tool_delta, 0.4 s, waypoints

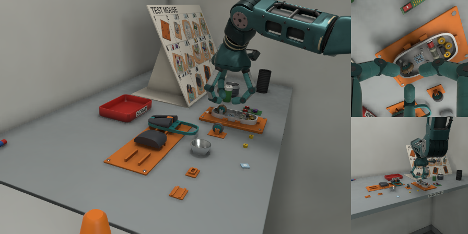R 153 261 773, 0 100 0, 13 0 -99, 33, tips 0 -25 136, 21 12 137, -22 13 137. Base. Camera 307, 3 38 93, 100 -8 0

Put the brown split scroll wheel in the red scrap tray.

R499500506500500500489t500506500i495497500m504497500
